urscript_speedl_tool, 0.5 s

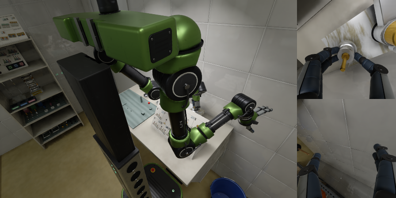R 538 645 543, 82 50 26, 44 -86 28, 126, tips 0 -75 146, 12 74 147, -12 74 147. L 292 837 895, 0 99 -10, -10 10 99, 33, tips 0 25 145, 12 -25 146, -12 -25 146. Base. Camera 939, -7 61 79, 99 12 0

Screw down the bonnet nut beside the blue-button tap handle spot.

speedl(in_tool([0.000, 0.000, 0.000, 0.00, 0.00, 0.00]), a=5) # right
rq_move(0) # right
set_thumb([0.000, 0.000, 0.000]) # right
set_index([0.000, 0.000, 0.000]) # right
set_middle([0.000, 0.000, 0.000]) # right
speedl(in_tool([-0.003, -0.001, -0.002, -0.02, 0.14, 1.51]), a=5) # left
rq_move(218) # left
set_thumb([0.000, 0.000, 0.000]) # left
set_index([0.000, 0.000, 0.000]) # left
set_middle([0.000, 0.000, 0.000]) # left
set_base([0.000, 0.000, 0.000])
